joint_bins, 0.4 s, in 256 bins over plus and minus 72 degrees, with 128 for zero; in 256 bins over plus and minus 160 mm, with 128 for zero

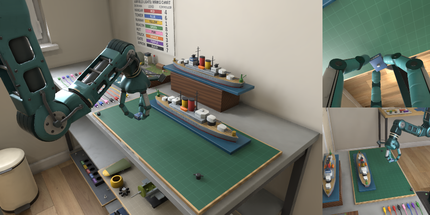R joints -18 -3 119 13 -79 162, 392 126 100, 0 1 -100, -80 -61 -1, 31, tips 0 -23 152, 22 12 152, -21 12 152. Torso joints 771. Base. Camera 57 -527 491, 49 74 -46, 82 -57 -5

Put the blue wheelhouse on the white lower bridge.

149 163 113 137 107 121 28 128 128 128 128 128 128 128 128 128 128 128 128 128
